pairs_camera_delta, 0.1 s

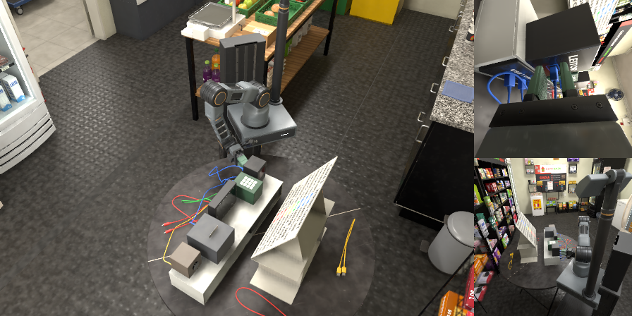R 39 34 1909, 51 65 -56, -4 -63 -77, 25. Base. Camera 1535, 1 -70 -72

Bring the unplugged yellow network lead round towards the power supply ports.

position x=-2 y=-6 z=+0 rotation rx=+6.5 ry=-0.2 rz=-3.9 grip=+1 | base forward=+0 left=+0 turn_left=+0.0
